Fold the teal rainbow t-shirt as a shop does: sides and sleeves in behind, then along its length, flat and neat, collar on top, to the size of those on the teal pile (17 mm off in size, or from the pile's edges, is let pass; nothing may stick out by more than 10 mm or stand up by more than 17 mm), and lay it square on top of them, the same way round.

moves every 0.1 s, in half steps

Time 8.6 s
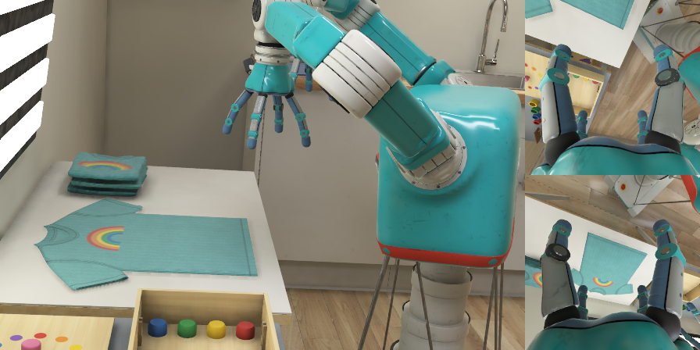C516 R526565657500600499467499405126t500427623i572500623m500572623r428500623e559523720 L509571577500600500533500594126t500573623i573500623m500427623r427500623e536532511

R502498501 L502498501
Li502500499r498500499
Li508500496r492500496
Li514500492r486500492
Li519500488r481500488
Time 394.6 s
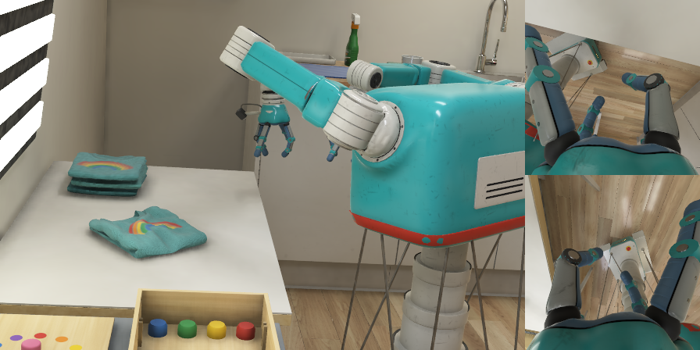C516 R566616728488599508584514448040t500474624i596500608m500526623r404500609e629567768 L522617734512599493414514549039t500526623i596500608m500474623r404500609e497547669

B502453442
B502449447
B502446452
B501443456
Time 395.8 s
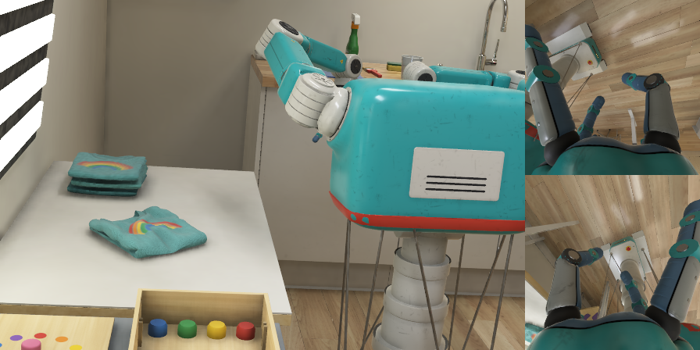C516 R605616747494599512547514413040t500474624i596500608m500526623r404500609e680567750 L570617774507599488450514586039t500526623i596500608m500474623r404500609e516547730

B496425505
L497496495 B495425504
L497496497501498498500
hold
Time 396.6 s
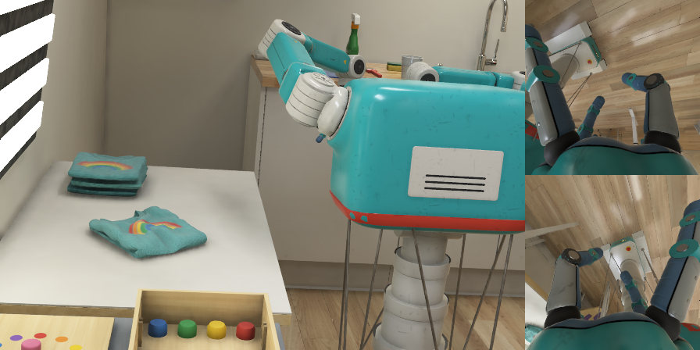C516 R607616748494599512546514412040t500474624i596500608m500527623r404500609e678567752 L572618775507599488451514586039t500526623i596500608m500474623r404500609e515547728

hold
hold
hold
hold
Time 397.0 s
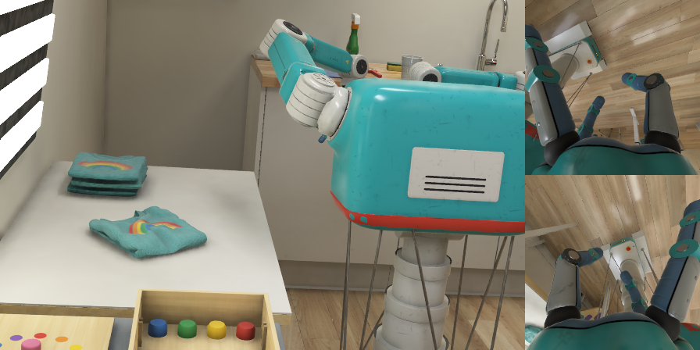C516 R609616746494599513544514411040t500474624i596500608m500527623r404500609e684567747 L575617774507599488453514587039t500526623i596500608m500474623r404500609e519547733

B498499509
B497499513
B499501508
B502500521
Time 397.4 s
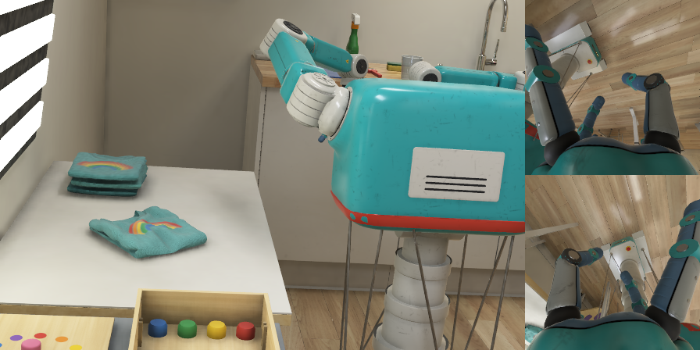C516 R608616747494599513546514412040t500473624i596500608m500527623r404500609e682567749 L573617774507599488451514586039t500526623i596500608m500474623r404500609e517547731

B503501526
L501496496 B505502531
B507503535
B508505541
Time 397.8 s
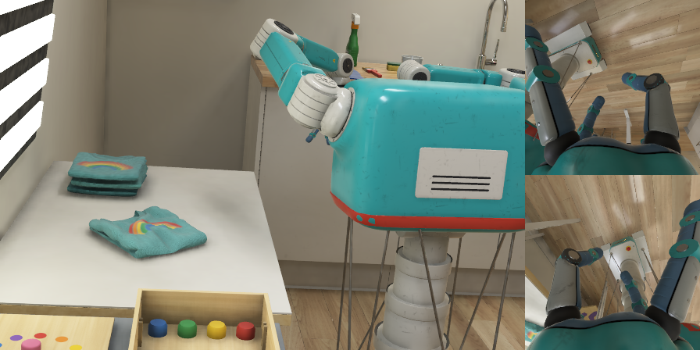C516 R599616749493599512554514417040t500473624i596500608m500527623r404500609e673567758 L562617772508599489443514581039t500526623i596500608m500474623r404500609e511547725

B509506545
R499498497 L499496497 B511508547
R498498499 B512510549
B513512551
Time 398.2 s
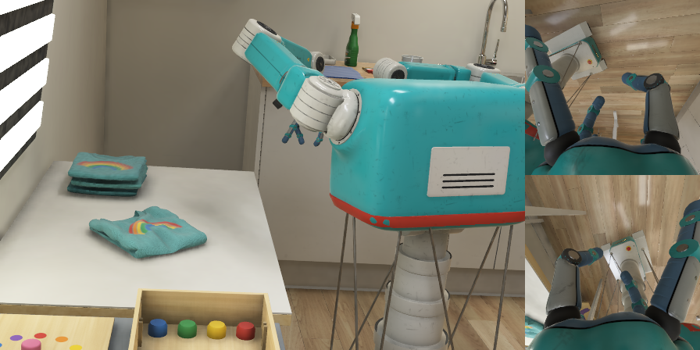C516 R582616751491599510568514428040t500473624i596500608m500527623r404500609e654567774 L541617768510599490429514569039t500526623i596500608m500474623r404500609e500547712

B513515549
B515517551
B516520551
L498498499 B518522554
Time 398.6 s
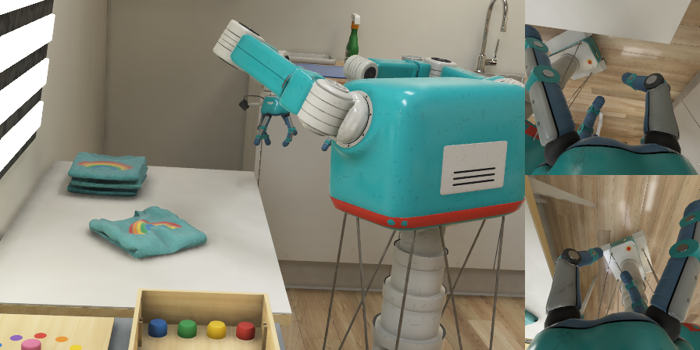C516 R562616751489599508582514444040t500473624i596500608m500527623r404500609e627567788 L518617758512599493416514553039t500526623i596500608m500474623r404500609e490547695

B519525556
B520527556
B520529558
R498498499 B520532559
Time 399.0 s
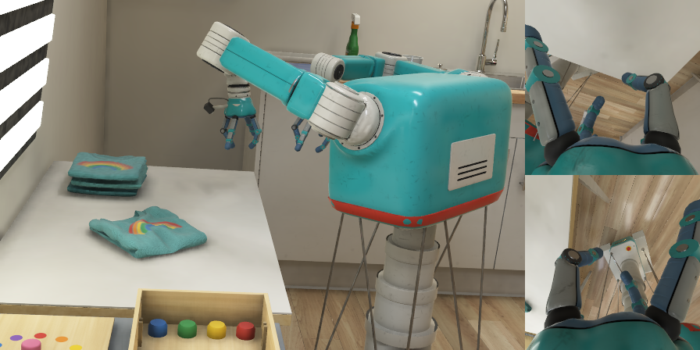C516 R539616746487599505593514466040t500473624i596500608m500527623r404500609e593567798 L495617743513599496406514531039t500526623i596500608m500474623r404500609e483547675

L501498498 B520535560
B520537560
B520540559
B519543557
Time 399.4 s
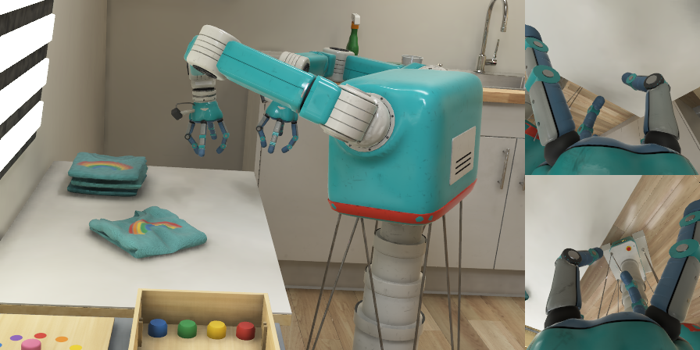C516 R516616737486599502598514490040t500473624i596500608m500527623r404500609e556567800 L474617722514599499401514507039t500526623i596500608m500474623r404500609e479547653

B518546558
B518548555
B517551551
B516554548
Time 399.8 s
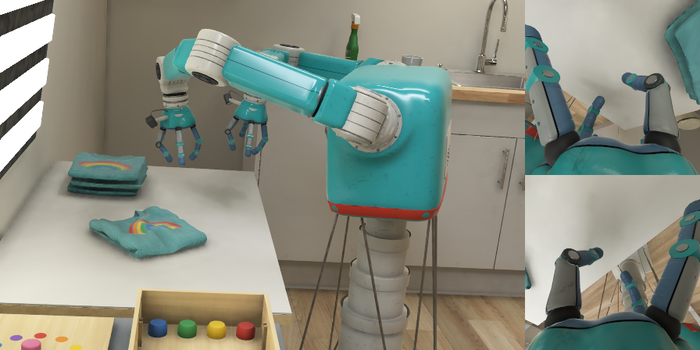C516 R497616723486599498598514513040t500473624i596500608m500527623r404500609e520567794 L460617699514599503402514483039t500526623i596500608m500474623r404500609e481547633

B515556545
B513559542
B512561538
B511564533
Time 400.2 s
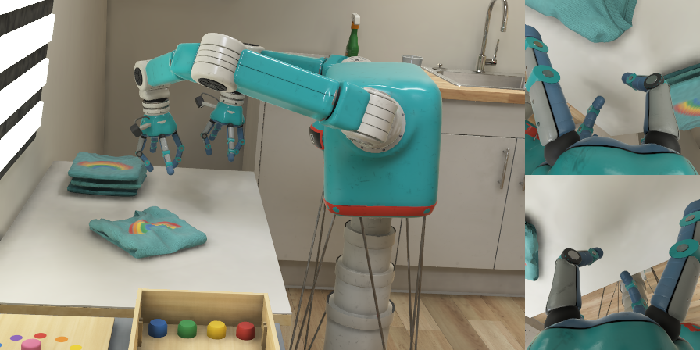C516 R483616709487599496594514532040t500473624i596500608m500527623r404500609e492567783 L451617678513599505408514465039t500526623i596500608m500474623r404500609e485547617

L500498500 B510566528
B508568523
B506570517
B505571511
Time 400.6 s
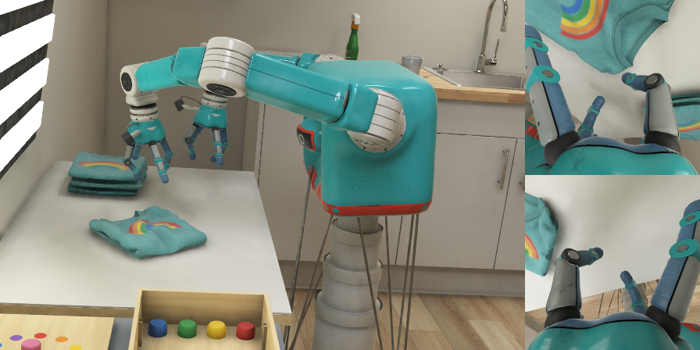C516 R474616697488599494588514545040t500473624i596500608m500527623r404500609e473567771 L447617662512599507413514452039t500526623i596500608m500474623r404500609e489547607

B503573505
B502574500
B501575493
R504496501 L501496503 B500576487
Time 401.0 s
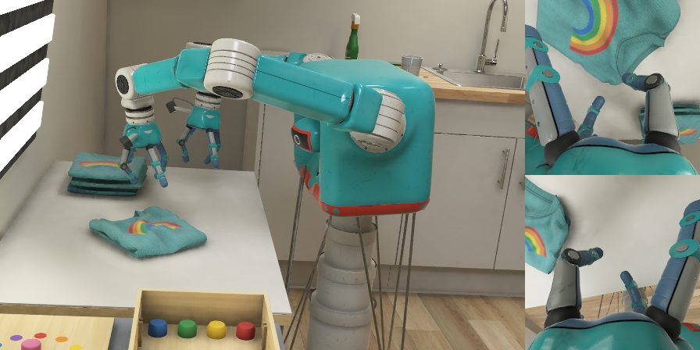C516 R472616693488599494586514548040t500473624i596500608m500527623r404500609e468567768 L446617657512599508415514449039t500526623i596500608m500474623r404500609e490547604

hold
L501496496
hold
hold
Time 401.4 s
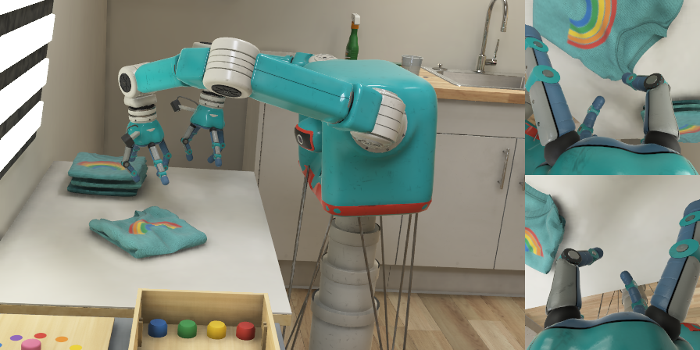C516 R474616694487599493587514548040t500473624i596500608m500527623r404500609e468567766 L447617658512599507415514449039t500526623i596500608m500474623r404500609e493547603

hold
L502498507
hold
hold
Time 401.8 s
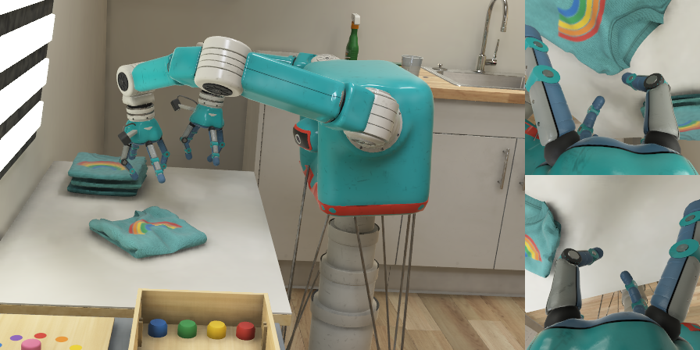C516 R474616698487599494589514544040t500473624i596500608m500527623r404500609e473567772 L446617664512599507413514453039t500526623i596500608m500474623r404500609e487547607

hold
hold
R492498493500502500500 L491498495500504500500m500499500 B499501482
R485498495501506498500t500499500m500501500 L480498502499512502500t500501500
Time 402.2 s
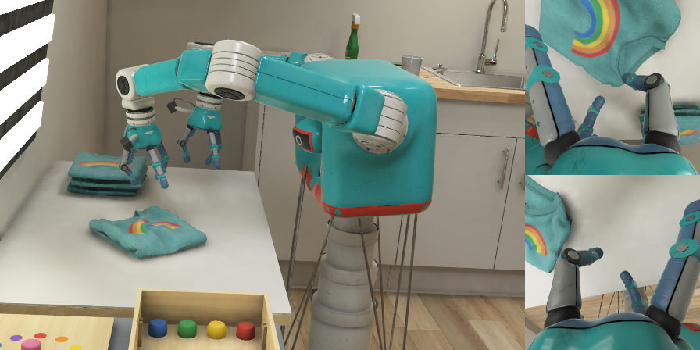C516 R471616691488599494587514548040t500473624i596500608m500527623r404500609e468567766 L446618656512599508415515449039t500526623i596500608m500474623r404500609e492548603

R492496491501506498500 L479494493497514503500
R479498479501506498500 L475498486499514502500t500501500m500499500
R470504468501504496500 L470506470499510502500t500501500m500499500
R477500459t500499500m500501500 L478498462499510504500t500501500m500498500
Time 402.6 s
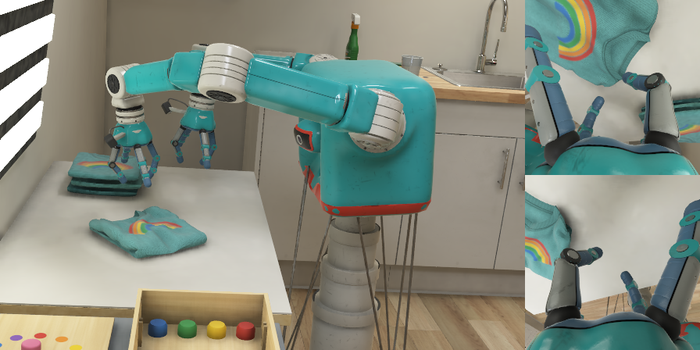C516 R468617690490599495590511542041t500473624i596500608m500527623r404500609e471568764 L440618656511599505409512460041t500528623i596500608m500473623r404500609e489550607

R480500456503500499500 L482496459499512504500t500501500m500499500
R473506458501502496500t500498500m500502500 L476504463499514502500t500502500m500498500
R469508457502504494500 L475508467499516502500m500499500
R473506458501504496500 L479506473499516504500m500498500
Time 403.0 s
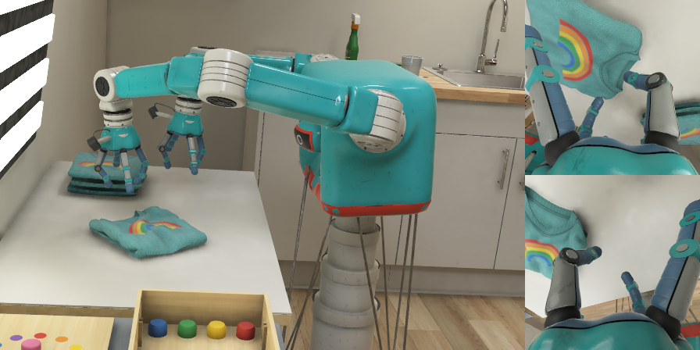C516 R462618680493600497591508541045t500471624i596500608m500529623r404500609e471568754 L434619647510599504405510469045t500529623i596500608m500471623r404500609e489553605

R477508459501504496500 L482504476499516504500t500501500m500499500
R477510459501506496500t500499500m500501500 L484508478499516504500t500501500m500498500
R477510459501506498500 L485510481499518504500t500501500m500499500
R479510460501506498500 L490508484499518504500t500501500m500499500
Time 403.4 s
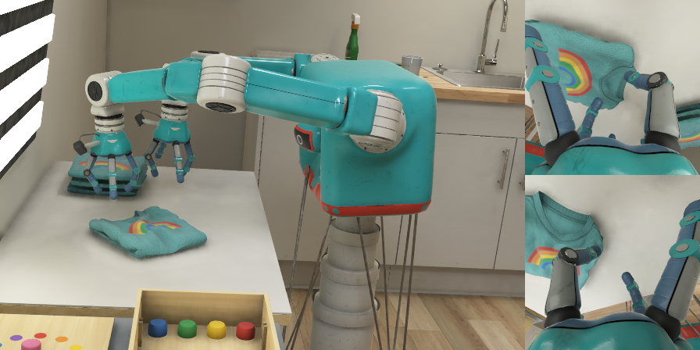C516 R456621671496600498593504538047t500470624i596500608m500530624r404500609e472570743 L430621642507600502402508482048t500531623i596500608m500469623r404500609e488555605

R481512461501504496500 L493510489499516504500t500501500m500499500
R483516461501504496500 L495512490499514504500
R484520464501504498500 L499516491499514502500
R485522466501504498500 L502518494499512502500
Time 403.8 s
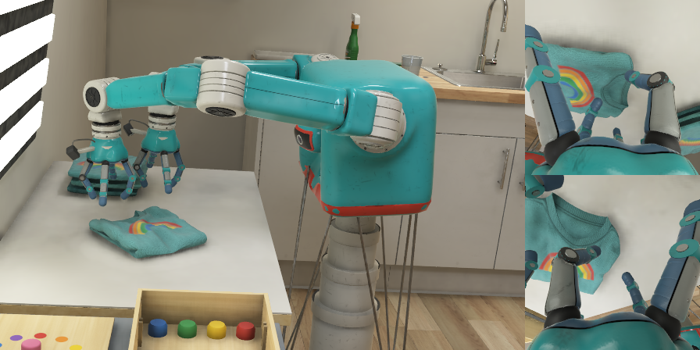C516 R453624664499600499594501535047t500470624i596500608m500530624r404500609e476572731 L429624640505600501400505492049t500531623i596500608m500468623r404500609e488557604

R489522474 L503522497499508502500
R493524483500502500500 L505526497499508502500
R495526490 L505526497500508500500
R496524492 L505522497500506500500
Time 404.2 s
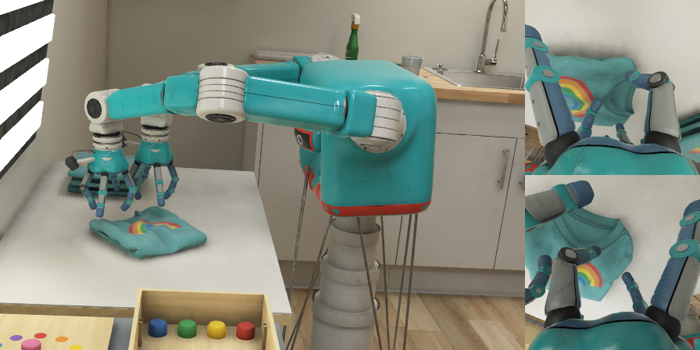C516 R450631658500600500594500533047t500470624i596500608m500530624r404500609e479575725 L429631639505600500400505500050t500531623i596500608m500468623r404500609e488560603

R499514496 L504512499
hold
hold
hold
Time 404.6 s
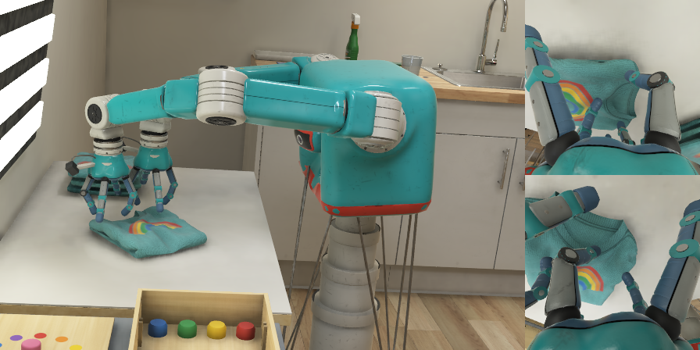C516 R450633658500600500594500533047t500470624i596500608m500530624r404500609e479576724 L430633639504600500400504501050t500531623i596500608m500468623r404500609e488561603

hold
L499496502
R502500501 L499500502
R502506501 L502506501
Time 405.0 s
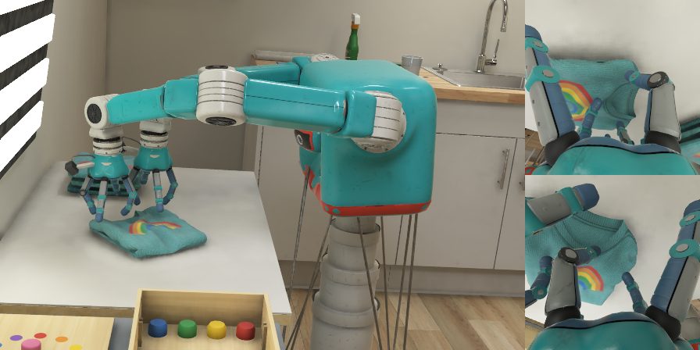C516 R450634658500600500594500533047t500470624i596500608m500530624r404500609e479576724 L429633639504600500400504501050t500531623i596500608m500468623r404500609e488561603

R503514499 L503512499
R504518499 L502516501
R504520499 L502520501
R503522499 L502522501
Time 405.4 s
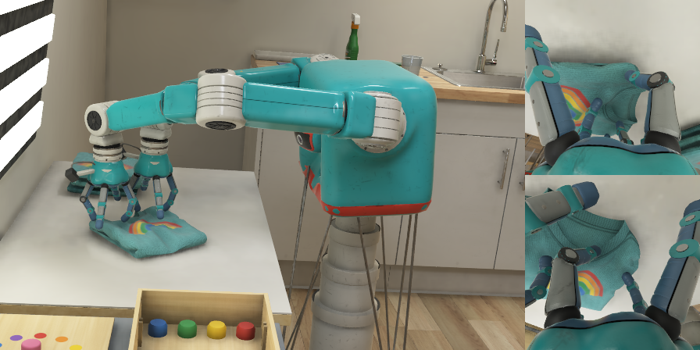C516 R450638657500600500594500533047t500470624i596500608m500530624r404500609e480578723 L429637639505600500400505501050t500531623i596500608m500468623r404500609e487564603

R503522499 L502520501
R503522499 L502518501
R502518501 L502516501
R504514499 L502516501
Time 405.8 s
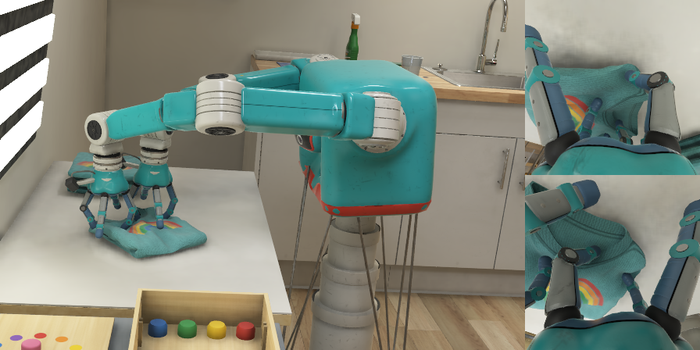C516 R450643657500600500594500533047t500470624i596500608m500530623r404500609e481581723 L430642639504600500400504501049t500531623i596500608m500468623r404500609e487566604

R503510499 L500510500
Rm500501500 L502508501
Lt500502500
Rt500500499
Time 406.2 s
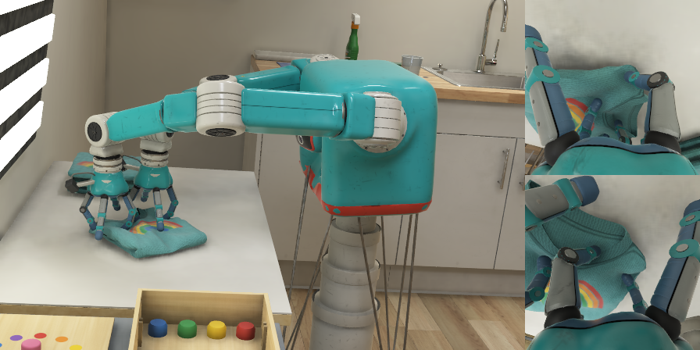C516 R451644657500600500594500533046t500470623i596500608m500529623r404500609e481582722 L429642639504600500400504501049t500530623i596500608m500468623r404500609e487567604

Rm500502501
Lt500503501
R502504501 L503506499t500502501m500501500
Rt500503499m500496499 Lt500493499i499500501m500512497r501500501
